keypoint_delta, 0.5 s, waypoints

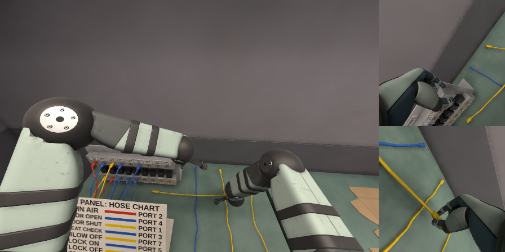R 230 720 355, 22 98 -1, 13 -2 99, 2, tips 13 29 104, 14 51 105, 6 38 52, -9 36 47. L -31 467 372, -14 99 3, -8 2 -100, 16, tips 13 -19 105, 13 -59 105, 6 -37 62, -8 -34 56. Base. Camera 1598, 0 58 82, 100 0 0

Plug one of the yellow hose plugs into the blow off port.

R618495459526492498527492489t502510497i501490497m500500500r500501500 L517612495500501495501501504t500499499i500500500m500500499r500501500 B500500500
